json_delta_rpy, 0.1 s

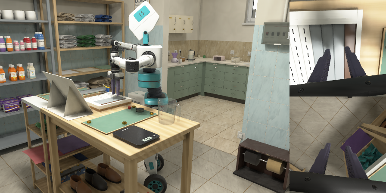R 379 -359 177, 0 0 -100, 19 98 0, 38. L 298 269 91, 1 0 -100, -79 62 -1, 38. Base. Camera 58 2109 572, 1 -96 -26, -100 -1 1

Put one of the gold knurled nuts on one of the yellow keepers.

{"base": {"forward": 0.0, "left": 0.0, "turn_left": 3.3}}
